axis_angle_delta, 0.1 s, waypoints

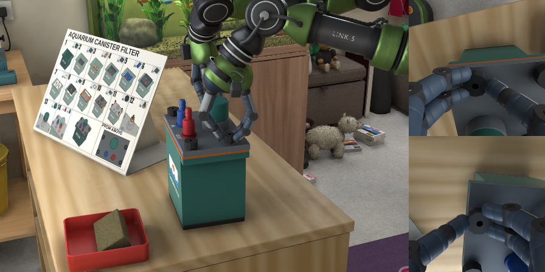R 668 -109 209, -8 10 -99, -37 92 12, 13, tips 0 -15 143, 12 14 145, -12 15 145. L 637 65 211, -1 -1 -100, 100 0 -1, 13, tips 0 16 144, 12 -14 145, -12 -14 145. Base. Camera 736 1124 672, -4 -91 -40, -100 6 -2

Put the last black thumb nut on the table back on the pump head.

right position: -0.2 -0.1 -0.1; rotation: 0.18 0.02 0.98 3.0; gripper: 0.0; thumb: 0.0 0.3 -0.1; index: 0.0 -0.2 -0.1; middle: 0.0 -0.3 -0.1
left position: 0.1 0.2 0.0; rotation: -0.08 0.06 0.99 3.1; gripper: 0.0; thumb: 0.0 -0.2 -0.1; index: 0.0 0.2 -0.1; middle: 0.0 0.2 -0.1
base: 0.0 0.0 -0.1
